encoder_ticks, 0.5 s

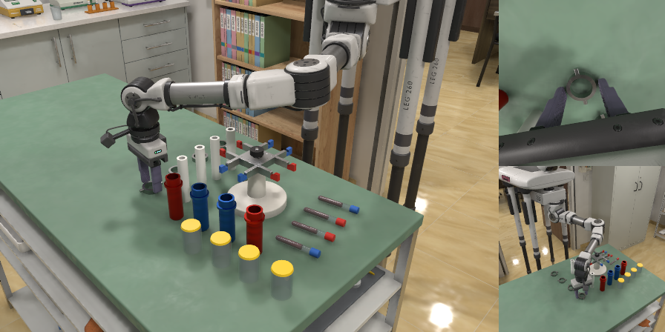R joints -18 90 96 84 90 84 129, 768 -238 21, 0 0 -100, -27 -96 0, 50. Torso joints 688. Base. Camera 1400 506 608, -71 -50 -50, -58 81 0
1846,3069,3143,3008,3068,3001,3519,50,688,0,0,2048

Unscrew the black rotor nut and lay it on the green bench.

1779,3149,3069,3086,2997,3071,3590,50,688,0,0,2048
